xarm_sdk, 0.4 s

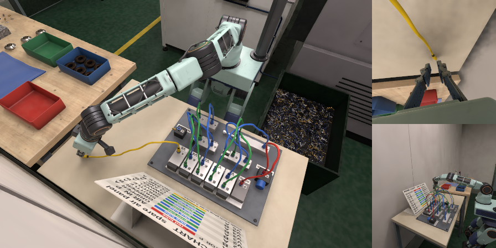R 707 -280 924, 12 -48 -87, 97 26 0, 22. Base. Camera 860 223 1651, -51 -25 -82, -49 87 4
arm.set_servo_cartesian([707.0, -280.3, 923.7, -179.7, 29.6, 104.9])
arm.set_gripper_position(135)
base.move(0.0, 0.0, 0.0)

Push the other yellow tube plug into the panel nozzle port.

arm.set_servo_cartesian([706.6, -280.8, 921.8, -179.9, 30.1, 105.0])
